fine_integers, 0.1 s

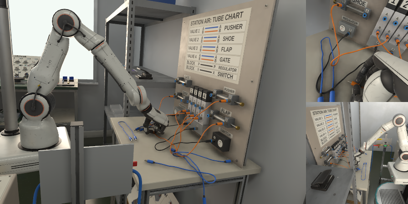R 613 -34 857, 5 27 -96, 99 -12 1, 0, tips 24 53 154, 26 77 156, 9 61 92, -14 58 82, -30 58 74. Base. Camera 73 -988 1311, 46 85 -24, 88 -46 8
61299,-3400,85693,-22037,-19652,-3202,0,2445,5252,15368,2622,7715,15600,949,6104,9194,-1371,5843,8182,-3038,5833,7409,0,0,0

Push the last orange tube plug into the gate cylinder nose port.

61294,-3400,85560,-22032,-19649,-3191,0,2653,6593,14732,2862,6391,14897,949,6332,8949,-1487,6054,7938,-3002,5877,7311,-11,4,0
